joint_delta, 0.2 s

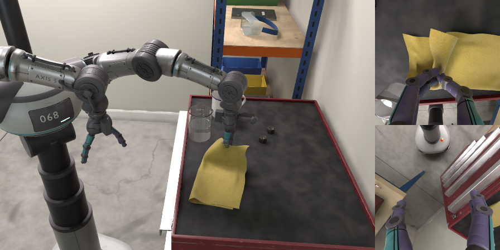R joints 141 -8 48 76 -24 -73 -38, 324 33 1090, 0 0 -100, 0 100 0, 83, tips 0 -50 96, 8 49 97, -8 49 97. L joints 119 11 -27 44 19 -77 97, 436 335 1025, 0 0 -100, 56 -83 0, 0, tips 0 5 96, 8 -3 97, -8 -3 97. Torso joints 350. Camera 891 -208 1573, -62 54 -57, 65 76 1

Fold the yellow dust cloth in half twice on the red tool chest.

R500500500501500500500500 L478475509406508443556501t500491496i500506497m500506497
